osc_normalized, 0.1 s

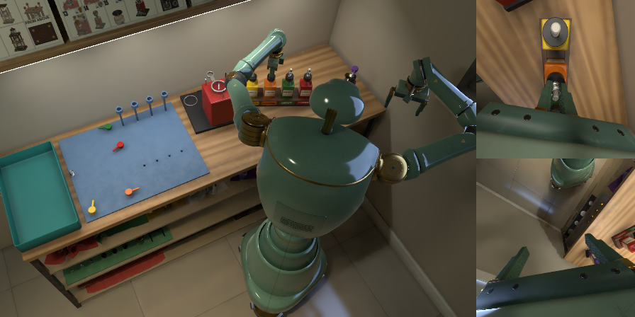R 397 -261 1186, 0 0 -100, 0 100 0, 110. L 589 304 988, 0 -1 -100, 99 14 0, 15. Base. Camera -859 38 2451, 53 15 -83, 32 -95 4

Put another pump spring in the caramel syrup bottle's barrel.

[0.000, 0.000, 0.000, 0.000, 0.000, 0.000, -1.00, -0.001, 0.003, -0.003, 0.000, 0.000, 0.000, 0.42, 0.000, 0.000, 0.000]
